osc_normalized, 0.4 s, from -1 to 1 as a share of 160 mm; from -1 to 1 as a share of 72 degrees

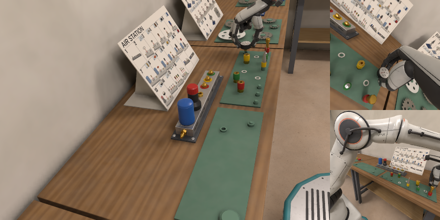R 568 -444 54, 0 0 -100, 100 10 0, 41, tips 22 36 176, 34 99 178, 9 99 177, -14 59 80, -31 59 73. Base. Camera 396 801 598, 38 -72 -58, -92 -37 -13

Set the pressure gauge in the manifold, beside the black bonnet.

[-0.003, 0.001, 0.082, 0.000, 0.000, 0.000, 0.62, 0.000, 0.000, 0.000, 0.000, 0.000, 0.000, 0.000, 0.000, 0.000, 0.000, 0.000, 0.000, 0.000, 0.000, 0.000, 0.000, 0.000, 0.000]
